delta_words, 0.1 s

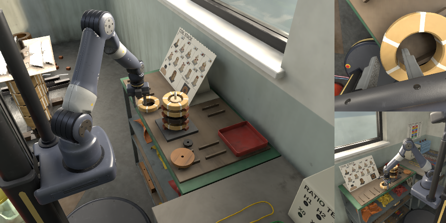R -177 837 1116, 0 100 1, 99 0 14, 42. Base. Camera 881, -3 62 78, 100 4 0

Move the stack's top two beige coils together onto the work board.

R up 5 tipaway 0
